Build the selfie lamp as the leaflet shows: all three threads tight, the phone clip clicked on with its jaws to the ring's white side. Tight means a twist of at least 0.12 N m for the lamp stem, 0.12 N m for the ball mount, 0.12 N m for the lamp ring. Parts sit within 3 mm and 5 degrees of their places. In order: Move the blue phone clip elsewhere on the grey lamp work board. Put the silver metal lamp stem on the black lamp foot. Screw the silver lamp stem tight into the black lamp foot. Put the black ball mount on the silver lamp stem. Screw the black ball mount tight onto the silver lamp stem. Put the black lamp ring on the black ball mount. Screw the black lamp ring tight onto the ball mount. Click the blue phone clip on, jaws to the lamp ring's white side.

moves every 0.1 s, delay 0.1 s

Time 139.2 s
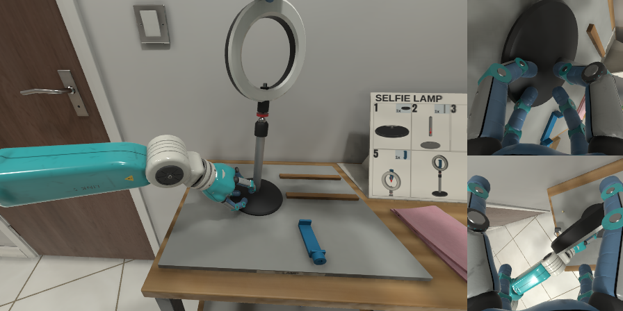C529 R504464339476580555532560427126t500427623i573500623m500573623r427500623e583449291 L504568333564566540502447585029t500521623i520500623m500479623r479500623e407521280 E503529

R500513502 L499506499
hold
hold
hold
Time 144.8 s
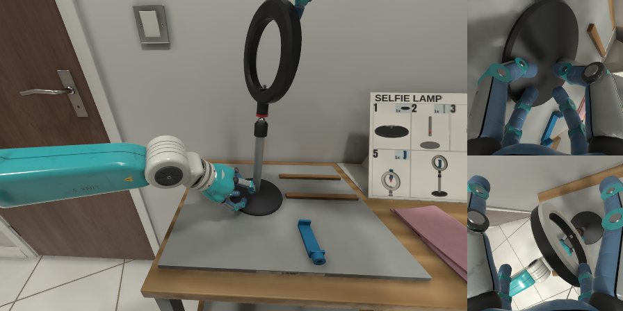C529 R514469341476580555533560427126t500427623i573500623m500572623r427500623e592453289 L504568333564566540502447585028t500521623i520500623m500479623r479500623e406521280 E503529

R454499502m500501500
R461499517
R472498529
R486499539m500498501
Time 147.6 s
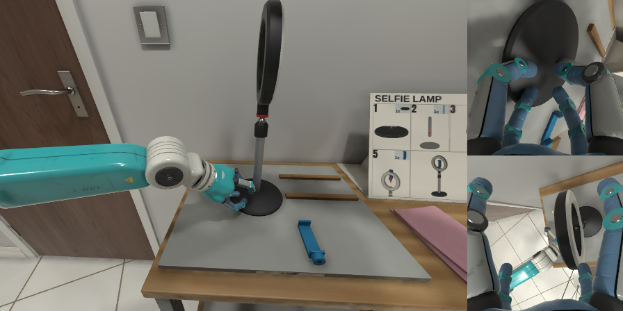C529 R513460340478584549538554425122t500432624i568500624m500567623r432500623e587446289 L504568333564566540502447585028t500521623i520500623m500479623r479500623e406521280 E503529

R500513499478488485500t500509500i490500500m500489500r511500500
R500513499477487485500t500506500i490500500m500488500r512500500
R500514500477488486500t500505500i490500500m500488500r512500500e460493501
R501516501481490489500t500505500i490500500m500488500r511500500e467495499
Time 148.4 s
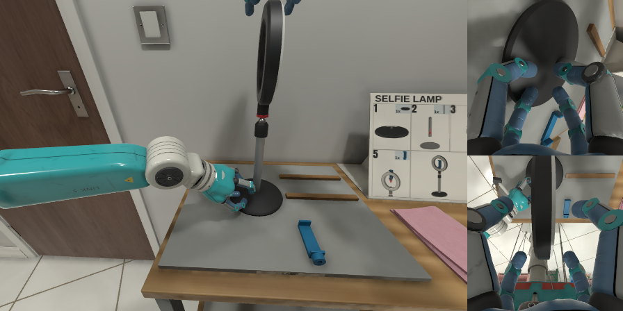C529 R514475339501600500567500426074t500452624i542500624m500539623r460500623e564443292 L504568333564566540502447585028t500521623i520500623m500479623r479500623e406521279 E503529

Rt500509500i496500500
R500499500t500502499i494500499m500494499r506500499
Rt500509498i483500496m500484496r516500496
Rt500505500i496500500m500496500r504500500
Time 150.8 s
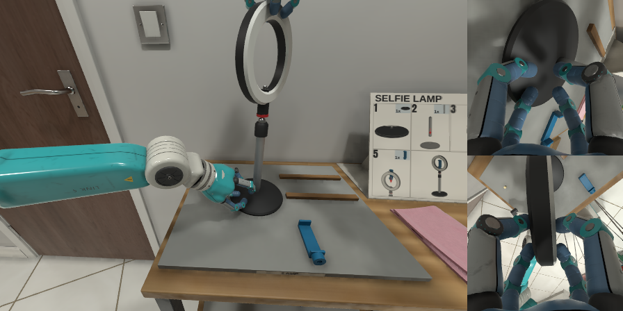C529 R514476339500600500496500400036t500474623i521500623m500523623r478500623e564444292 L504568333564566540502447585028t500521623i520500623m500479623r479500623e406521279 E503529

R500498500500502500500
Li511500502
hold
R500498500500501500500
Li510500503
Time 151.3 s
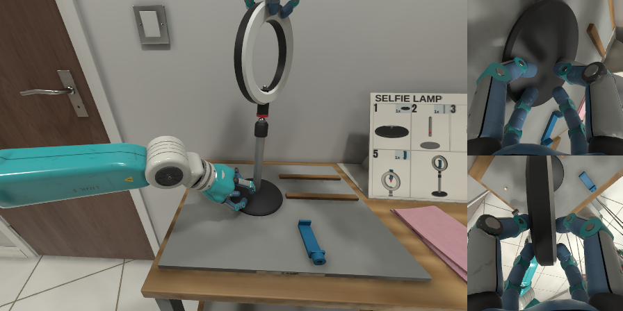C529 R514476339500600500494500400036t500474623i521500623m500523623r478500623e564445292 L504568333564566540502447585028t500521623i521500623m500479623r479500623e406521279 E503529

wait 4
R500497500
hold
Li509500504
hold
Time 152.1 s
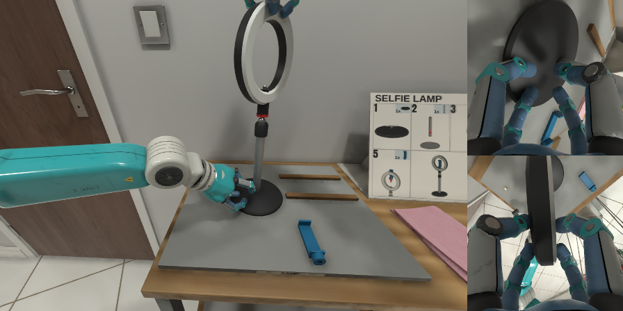C529 R514476339500600499494499400036t500474623i521500623m500523623r478500623e564444292 L504568333564566540502447585028t500521623i521500623m500479623r479500623e406521279 E503529

hold
Rt500505499i494500498m500492498r507500498
Rt500499500i499500500m500499500r501500500
Rt500499500i501500500m500501500r499500500
Rt500498500i503500500m500502500r497500500 L499507500i509500503m500485503
R500498500500501500500t500497499i504500499m500504499r497500499
Rt500493499i510500499m500508499r491500499
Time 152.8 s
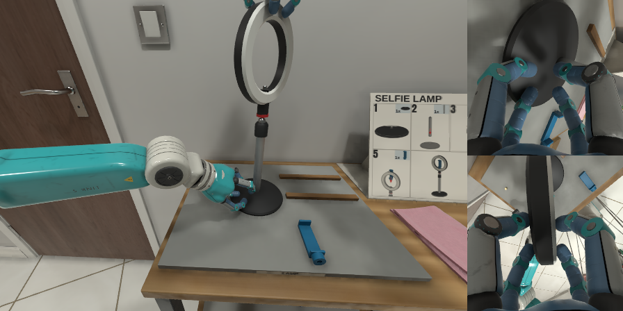C529 R514476339500600500493500400041t500471623i523500623m500526624r475500624e564444292 L504568333564566540502447585028t500521623i521500623m500479623r479500623e406521279 E503529

Rt500493500i509500500m500508499r493500500
Rt500497500
Rt500501500m500502500 Lm500486504
hold
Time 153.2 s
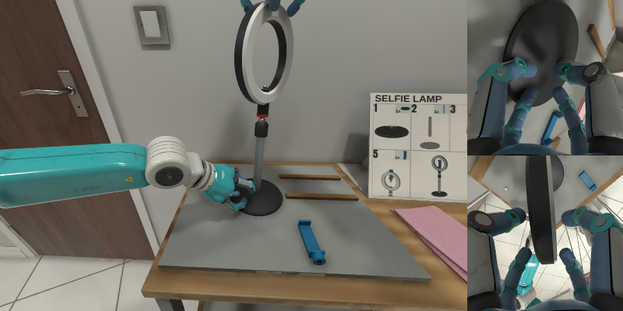C529 R514476339500600500493500400055t500465623i531500623m500533623r468500623e564444292 L504568333564566540502447585028t500521623i521500623m500479623r479500623e407521280 E503529

R500491500m500499500e498492497
R501478500e494481494
R504465492501505500500e501472490
R509459479500513500500e514465486
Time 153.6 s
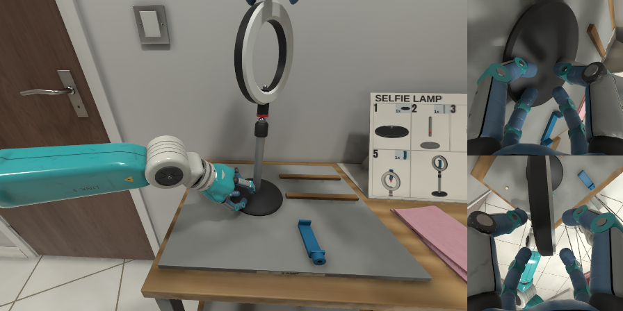C529 R514470338500600500492500400053t500467623i532500623m500533623r468500623e563441291 L504568333564566540502447585028t500521623i521500623m500479623r479500623e406521279 E503529

R514472468500520500500e530470486
R517495461500526500500e544484489
R517521463499531500500e546499493
R514538473499534500500
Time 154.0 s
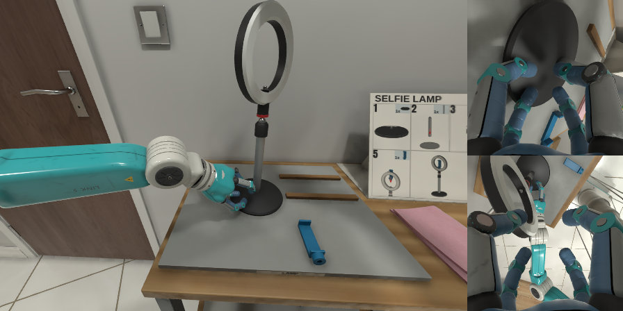C529 R520463324500600501460501408053t500467623i532500623m500533623r468500623e575429285 L504568333564566540502447585028t500521623i521500623m500479623r479500623e407521280 E503529

R512548481499536500500
R512553485500538500500
R513554488500540500500 Lm500487504
R514554489500542501500
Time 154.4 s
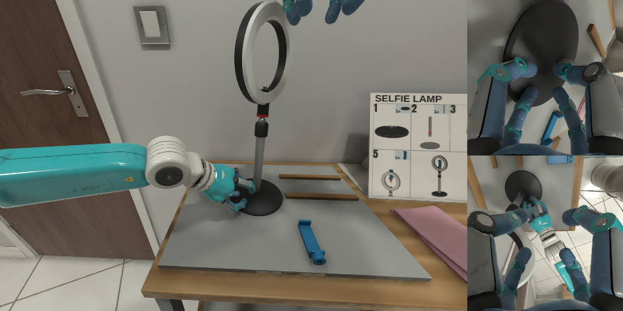C529 R525484315501600500419501442053t500467623i532500623m500533623r468500623e589434284 L504568333564566540502447585028t500521623i521500623m500479623r479500623e406521280 E503529

R513553490500542501500
R510554490500541500500
R507553490500540500500
R507553490500539500500e505519504
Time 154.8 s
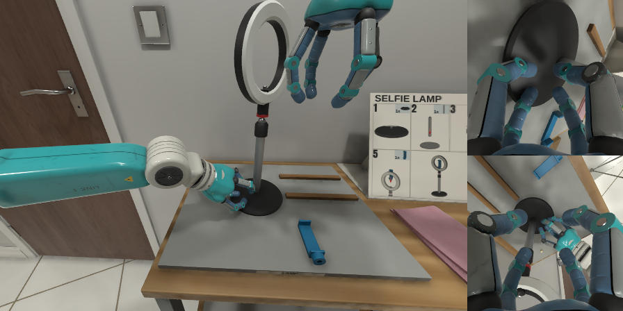C529 R530505311500600500400500492053t500467623i532500623m500533623r468500623e596442285 L504568333564566540502447585028t500521623i521500623m500479623r479500623e406521280 E503529

R508553490500538500500e504520504
R508552491500535501500e503522504
R509552491500532501500
R509550491500527500500
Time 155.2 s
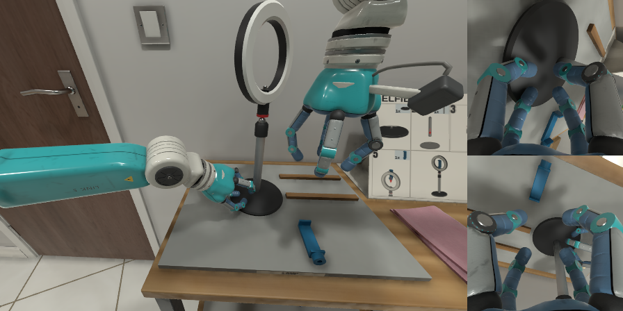C529 R533532307500600500414500551053t500467623i532500623m500533623r468500623e598451287 L504568333564566540502447585028t500521623i521500623m500479623r479500623e406521280 E503529

R508545490500522500500
R505536491500516500500
R503524494500510500500
R502511498
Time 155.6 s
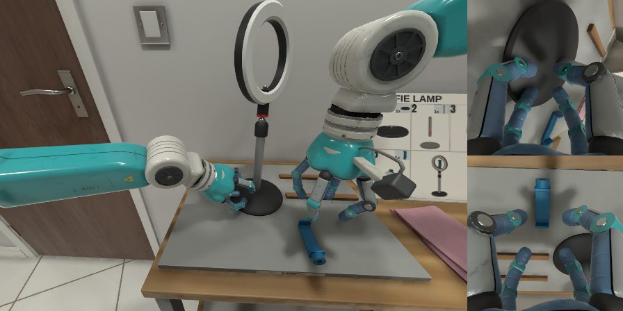C529 R536550302500600500432500574053t500467623i532500623m500533623r468500623e599463288 L504568333564566540502447585028t500521623i521500623m500479623r479500623e406521280 E503529

hold
hold
R501509501
R503521501 Lm500488504
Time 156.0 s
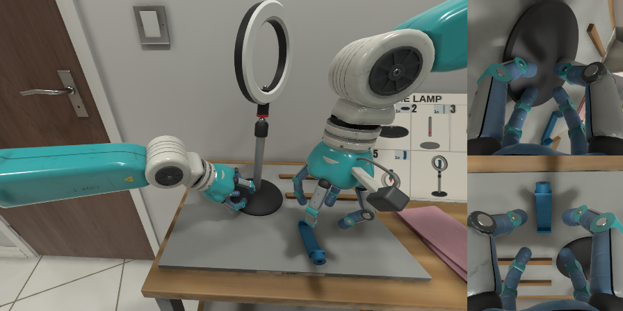C529 R536552302500600500434500575053t500467623i532500623m500533623r468500623e599465288 L504568333564566540502447585028t500521623i521500623m500479623r479500623e406521280 E503529

R503530501500499501500e495517502
R501532502500498501500e494519502
R500529502
R500525501
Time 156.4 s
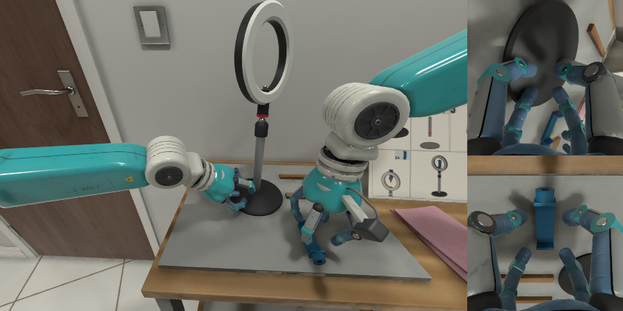C529 R537565303499600500433500574053t500467623i532500623m500533623r468500623e597472289 L504568333564566540502447585028t500521623i521500623m500479623r479500623e406521280 E503529

R501520501 Lm500488503
R501515499
R501508500
hold
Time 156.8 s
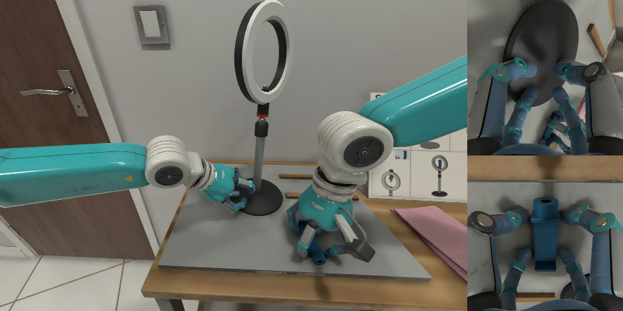C529 R537573303499600500433499574053t500467623i532500623m500533623r468500623e596479289 L504568333564566540502447585028t500521623i521500623m500479623r479500623e406521280 E503529

Rr499500500
hold
Rt500503500i496500500m500496500r504500500
R500499500t500504500m500495500
Rt500504500i496500500
Rt500504500i495500500m500495500r505500500
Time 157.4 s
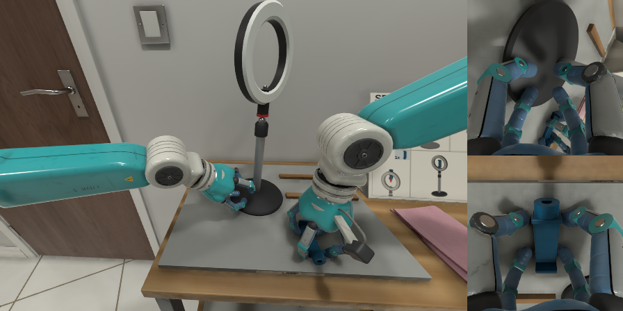C529 R537573303499600500433499574046t500470623i530500623m500530623r469500623e596479289 L504568333564566540502447585028t500521623i521500623m500479623r479500623e406521280 E503529

Rt500504500i496500500m500495500r505500500
Rt500504500i496500500m500495500r505500500
Rt500502500i495500500m500495500r506500500
R499498499t500499500i501500500m500495500
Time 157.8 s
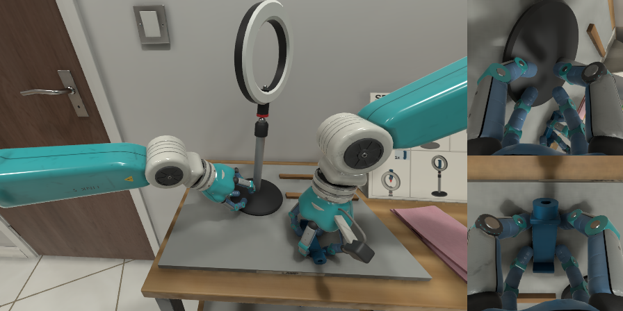C529 R537573303500600501433499574038t500474623i526500623m500525623r471500624e596479289 L504568333564566540502447585028t500521623i521500623m500479623r479500623e406521280 E503529

Ri501500500m500501500r507500499
R500499500t500504499i495500498m500496498r505500498
Rt500506498i491500497m500492497r508500497 Li509500502m500489503
hold
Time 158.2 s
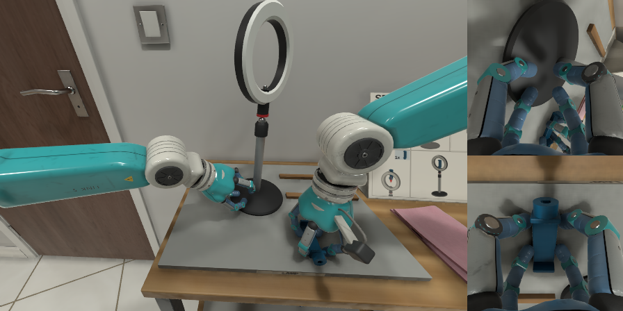C529 R537573303499600500433499574037t500474623i526500623m500524623r473500624e596479289 L504568333564566540502447585028t500521623i521500623m500479623r479500623e406521280 E503529

Ri493500498
Rt500504499
Lm500489504
hold
Li508500503
R500497501
R499484502501499501500
R499470504502498503500
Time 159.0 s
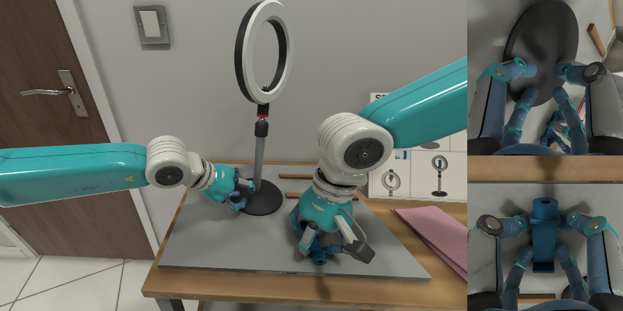C529 R537573303499600500433499574035t500474623i525500623m500523623r473500623e596479289 L504568333564566540502447585028t500521623i521500623m500479623r479500623e406521280 E503529

R498462507506495506500
R497461508510492509500
R497466508511491510500
R497470507512492510500 Li508500503
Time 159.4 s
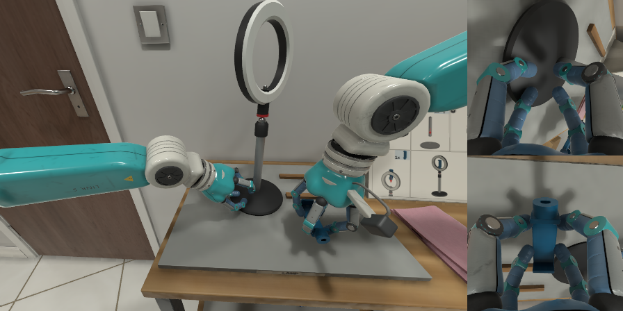C529 R536559306491599509428487568035t500474623i525500623m500523623r473500623e602470287 L504568333564566540502447585028t500521623i521500623m500479623r479500623e406521280 E503529

R497474506512492510500
R497475506513491510500e520490487
R497476506513492510500e518491487
R497475506513492509500
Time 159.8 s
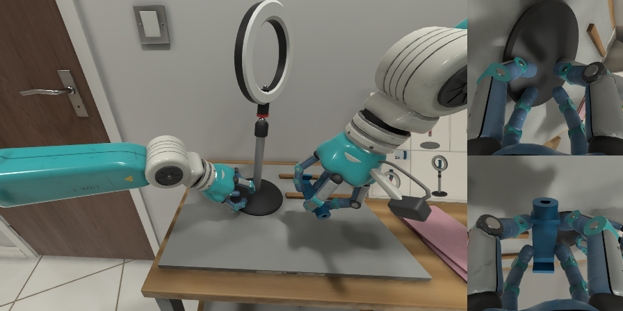C529 R534547309474594524424465554035t500474623i525500623m500523623r473500623e611465281 L504568333564566540502447585028t500521623i521500623m500479623r479500623e406521280 E503529

R497475507514492509500m499494498
R498476507514492508500m499494498r507500498
R498478508514493508500m499493498
R498480509515493508500m499493498
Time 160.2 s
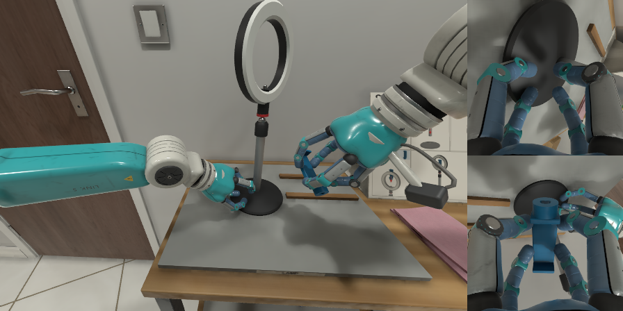C529 R533537312459583539424446536035t500474623i525500623m500523623r473500623e619463275 L504568333564566540502447585028t500521623i521500623m500479623r479500623e406521280 E503529

R499480508515493508500m499493498
R499480507515494507500m498493498
R498480506516495507500m498493498
R497480507516495507500m498493498 Li508500503
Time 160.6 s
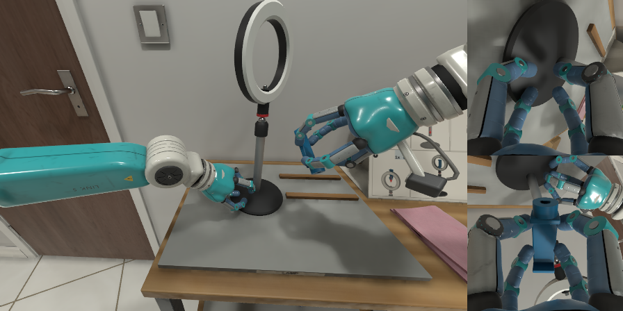C529 R532528315446567551428432515035t500474623i525500623m500523623r473500623e625466269 L504568333564566540502447585028t500521623i521500623m500479623r479500623e406521280 E503529

R497479507516495507500m498493498
R497478508516495507500m498493498
R496477508517496506500m498493497
R496477508517496506500m498493497
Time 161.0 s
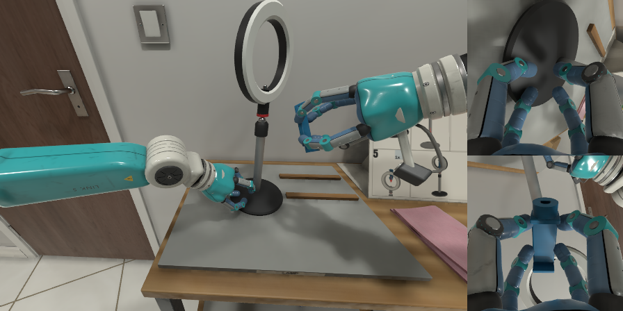C529 R530520318437551559434425495035t500474623i525500623m500523623r473500623e630472264 L504568333564566540502447585028t500521623i521500623m500479623r479500623e406521280 E503529

R496477509517497506500m498493498 Lm500490503
R496477510517497506500i494500499m498494498
R493476511517498506500m498494498
R491474513517498506500m498493497e495523500
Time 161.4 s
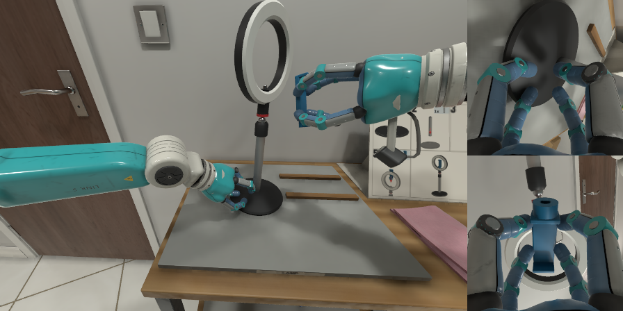C529 R528509322430527566442424470035t500474623i525500623m500523623r473500623e631481260 L504568333564566540502447585028t500521623i521500623m500479623r479500623e406521280 E503529

R488471517517499506500i494500498m498493498e490524505
R485471520516500505500m498493498e485522511
R479479524511500504500m498493498e479514520
R475488526m498493497e476506525
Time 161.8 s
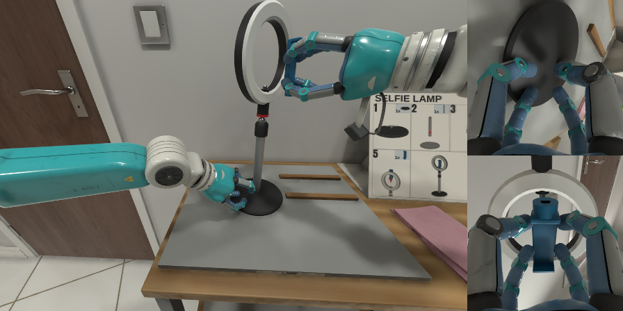C529 R523497329428504569449430450035t500474623i525500623m500523623r473500623e627491262 L504568333564566540502447585028t500521623i521500623m500479623r479500623e406521280 E503529

R478495522m498493497
R484498516m498493497
R491499508m498494498
Ri495500498m498494498
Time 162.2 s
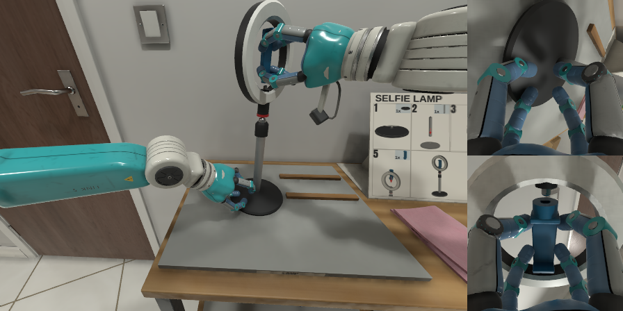C529 R514494338427500569451431447035t500474623i525500623m500523623r473500623e618492271 L504568333564566540502447585028t500521623i521500623m500479623r479500623e406521280 E503529

Rm498494498
Rm498493498
Rm498493498r506500498
Rm498493498
R501499501m498493498
Rm497493498
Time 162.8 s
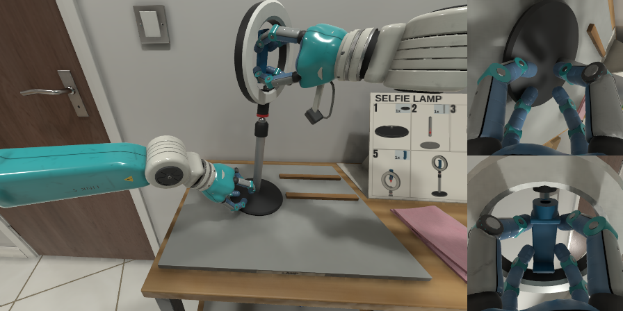C529 R513494339427500569450431447035t500474623i525500623m500523623r473500623e618492272 L504568333564566540502447585028t500521623i521500623m500479623r479500623e406521280 E503529

Rm497493497
Rm497493497
Rm497493497
Rm497494497
R501500499m497494498
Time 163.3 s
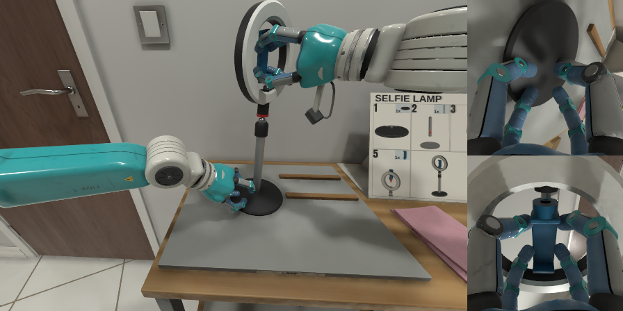C529 R513494339427500569450431447035t500474623i525500623m500523623r473500623e618492272 L504568333564566540502447585028t500521623i521500623m500479623r479500623e406521280 E503529

R503500497500501499500m497494498
R504500497m497494498
Rm497493498
R501499500m497493498
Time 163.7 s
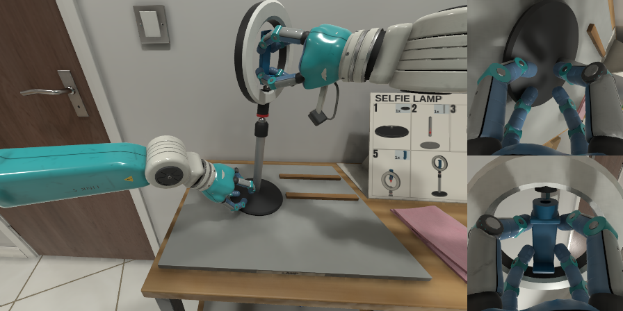C529 R514495338428501569449431448035t500474623i525500623m500523623r473500623e618492271 L504568333564566540502447585028t500521623i521500623m500479623r479500623e406521280 E503529

Rm497493498
Rm497493498
Rm497493497
R499499501500499500500m497493497
Rm497494497
R500500501m497494498
